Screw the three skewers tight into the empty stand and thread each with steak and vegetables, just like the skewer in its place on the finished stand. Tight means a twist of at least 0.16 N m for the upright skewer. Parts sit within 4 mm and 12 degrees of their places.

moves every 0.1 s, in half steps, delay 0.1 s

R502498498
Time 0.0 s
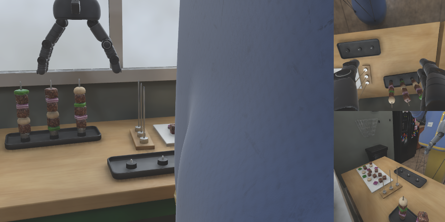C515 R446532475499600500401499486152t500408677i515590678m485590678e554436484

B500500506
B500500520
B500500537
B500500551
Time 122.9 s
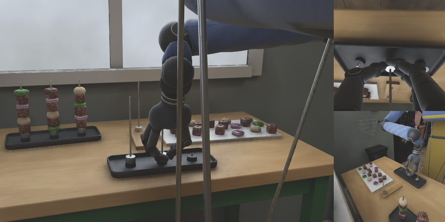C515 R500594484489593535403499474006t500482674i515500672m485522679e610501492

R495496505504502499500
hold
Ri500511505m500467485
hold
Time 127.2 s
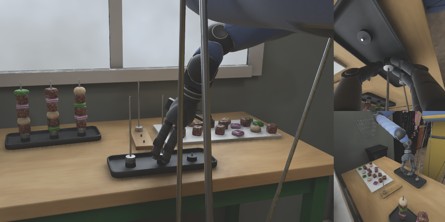C515 R500594485466593517453499412019t500473677i515512679m485519679e631484500

R494498499502566500500t500525490i500482491m500477491
R496498501504560499500t500522491m500477491
R494498503504560497500e434540484
R495498505502560498500i500484493
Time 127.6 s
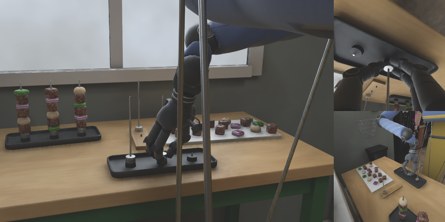C515 R500594484477593530418498443014t500477676i515510677m485518679e620494496

R495498507504556497500i500486493m500475489
R498496509504540497500i500487494m500474489
R498496509504518497500t500520492m500472488
R499498506504506497500
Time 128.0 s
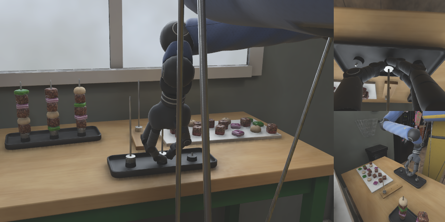C515 R500594484488593535404498473006t500480675i515498672m485520679e610499493

Ri500499500m500470487
hold
Rt500518492i500501501m500469486
hold
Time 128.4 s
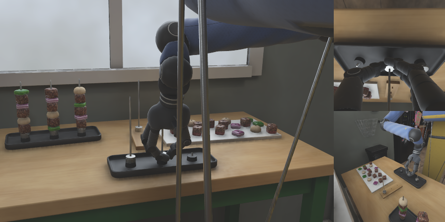C515 R500594484489593536403499474005t500480675i515496671m485520679e608500493

hold
Rt500513495m500477491
Rt500504499m500493498
Rt500499500i500501500m500501500
Rt500498500i500503500m500502500
Rt500497500i500504501m500503500
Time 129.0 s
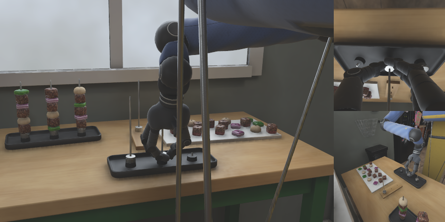C515 R500594485490592537403499475007t500479675i515496671m485522680e608500493

Rt500496500i500507501m500504499
Rt500489501i500523505m500508499
Rt500492501i500530507m500505499
Rt500496501i500537509m500502499
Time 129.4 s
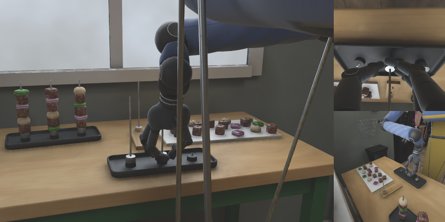C515 R500594485490593537403499475020t500472676i515501669m485527679e608500493

Rt500502500i500541508
R496498503500496500500t500502500i500531505e506488509
R496498503500480500500i500503501e526470522
R497496505500462500500i500489500
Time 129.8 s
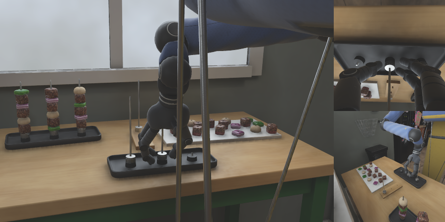C515 R499594486489592536404499472041t500471676i515542679m485528678e610497495

R501496504500450500500i500486500
R504498499500444500500i500491499e575458519
R502496498498442502500
R500496500498436502500
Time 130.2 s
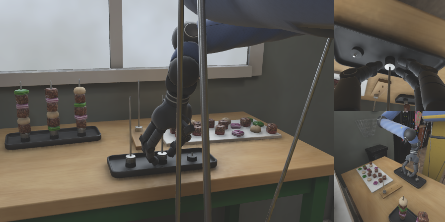C515 R499594486477593530421501439035t500471676i515529678m485528678e622488499

R500496500498430502500i500499500
R500494502498432502500t500504500i500495500m500495500e550450519
R502496502498442502500
R500496500498454502500i500495500m500495500
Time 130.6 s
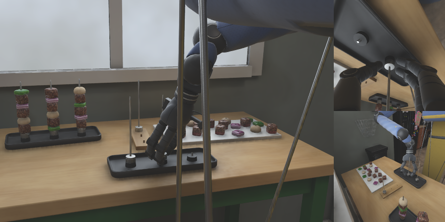C515 R499594487466593516458501409030t500473676i515526678m485526678e631479503

Rt500504500i500495500m500495500
R499498496498500500500i500495500m500495500
R499498494500522500500t500504501i500495500m500495500
R497498494500538500500t500499501i500501500m500495500
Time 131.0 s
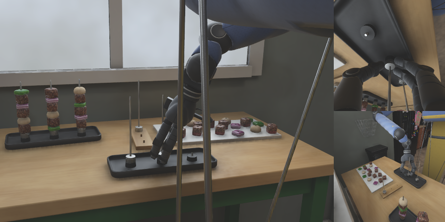C515 R499594487464593511468499405021t500477676i515521678m485520678e632479503

R497498494500554500500t500499500i500501500m500495500
R497498494500566500500m500495500e463538487
R497498494502568500500t500507498i500496499m500497499
R495498495502564500500t500516494i500488496m500490495
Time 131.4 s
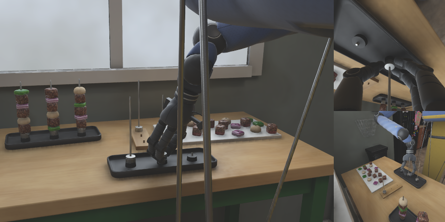C515 R499593486471593525432498426021t500475677i515521678m485516679e625487500

R495500495502562498500t500524490i500482493m500484492
R495498495502558498500t500525489i500482493m500482492e425540481
R495496497502550498500e422512498
R495496497502538498500m500484493e427488512
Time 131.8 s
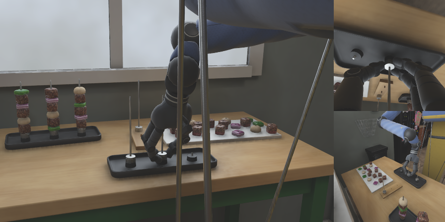C515 R499594487484593534408498462014t500478676i515518677m485513677e612494497

R497496494502522498500m500486494
Rm500489495
hold
hold
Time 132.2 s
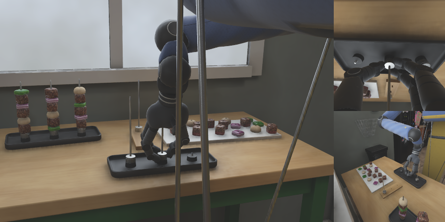C515 R499594487489592536403499474013t500478676i515518677m485510676e606493498

hold
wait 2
Rt500515494i500490497m500494498
Rt500503499i500498500m500499500
Rt500499500i500501500m500501500
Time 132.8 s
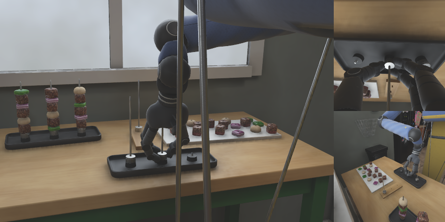C515 R499594487489592536403499474014t500478677i515518677m485511676e606493498

Rt500498500i500503500m500502500
Rt500498500i500504500m500503500
Rt500495499i500507500m500510500
Rt500493499i500507500m500516500
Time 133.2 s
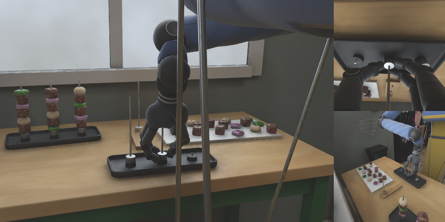C515 R499593487489592537403499475021t500474677i515521677m485514677e605493498

Ri500506501m500517501
Rt500499500m500509501
R500498498
R499492496e500488508
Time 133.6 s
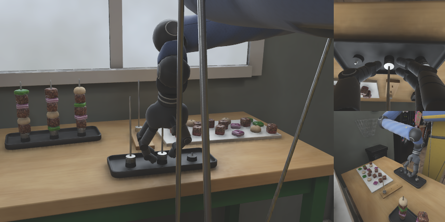C515 R499594487490592537403499475037t500469676i515528678m485529677e605493498

R499478494m500499501e488466521
R499458494e481450530
R498434498e481448530
R496416503498500498500e475426539
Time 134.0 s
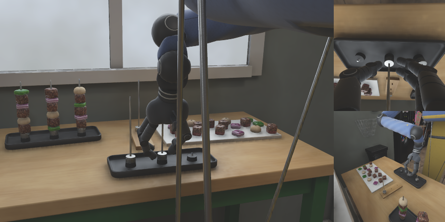C515 R499587486489592537403499475036t500470676i515528678m485529678e602484503

R496404511493500497500e473394552
R493410528480500493500e488390547
R488434555461500487500e516422532
R486456576459496487500i500499500m500499500e524442522
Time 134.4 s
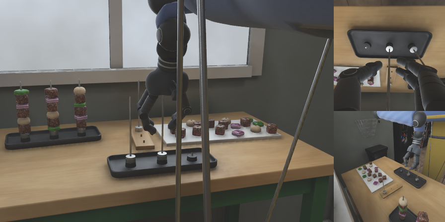C515 R498569490492596528403499474035t500470676i515528678m485529678e600464513

R499472582492488500500t500507498i500494498m500494498e529424525
R515484579530480511500t500504500i500496500m500495500e539416525
R523494569553478521500t500501500i500500501m500499500e569454511
R524498554555480524500t500504499i500497499m500496499e595504494
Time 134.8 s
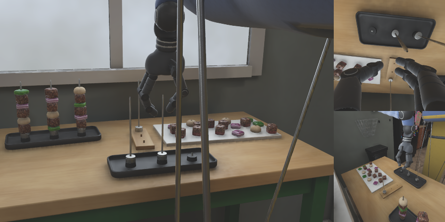C515 R498565508488595530407500464027t500474676i515524677m485524678e608449517

R519500535542486519500t500503501i500497500m500497500e589532485
R508502521529490513500t500506499i500494499m500494499e574540482
R499504516523492512500t500498501i500501501m500501501e570534483
R499504516521492512500t500504499i500497500m500497500e563514486
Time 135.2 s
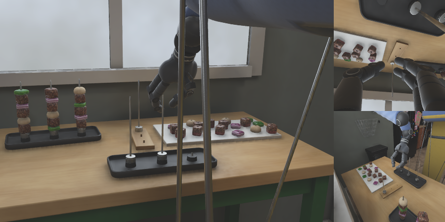C515 R501565517473581552411500455020t500478676i515521677m485521677e622456514

R501504514521492512500t500499501i500501501m500501501e548490493
R501502514521492512500t500501501i500499501m500499501
R498504513521492512500t500501500i500498500m500498500e501448514
R496506511519492513500t500500501i500499500m500499500e466432523
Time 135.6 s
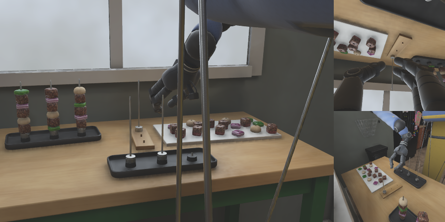C515 R501567521465570562413500450021t500478676i515521678m485521678e627452514

R494506513519494513500e442430525
R493506516519494513500t500499500m500501500e427438522
R495506515518492511500e410452517
R495504515518492511500e428484507
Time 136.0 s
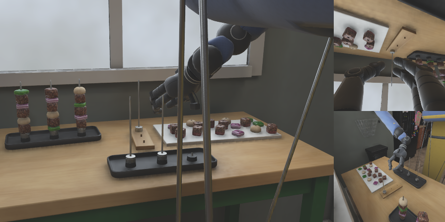C515 R499568525455557569416499445020t500478677i515520678m485520678e612440519

R493504516519494513500t500501500e460532495
R490510514521494514500e489572486
R485512517523492516500m500499500e490590479
R483514517524492518500e483590477
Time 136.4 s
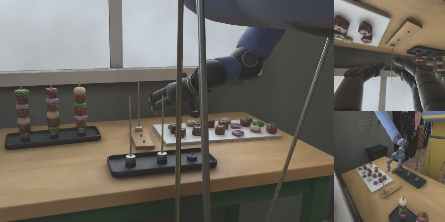C515 R497570529448545572419500442019t500479676i515520678m485521678e607451517

R481512518524492518500e481588473
R479514518526492518500e480586471
R472518526529488523500e491604461
R466524537532486529500e506626446
